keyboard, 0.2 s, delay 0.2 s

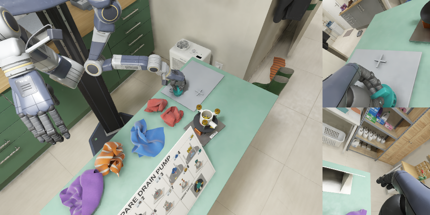R -297 439 283, 0 100 0, 44 0 -90, 96, tips 15 -12 123, 21 106 124, 4 106 125, -13 107 122, -28 104 102. L 28 911 757, 0 100 0, -98 0 -20, 7, tips 15 -37 124, 24 -59 125, 6 -59 125, -10 -41 59, -21 -40 53. Base. Camera 966, -6 82 57, 100 7 0

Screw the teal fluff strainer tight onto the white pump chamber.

L> d3 r23 s10 e5 x7 ring 0 -1 -1 little 0 -1 -2
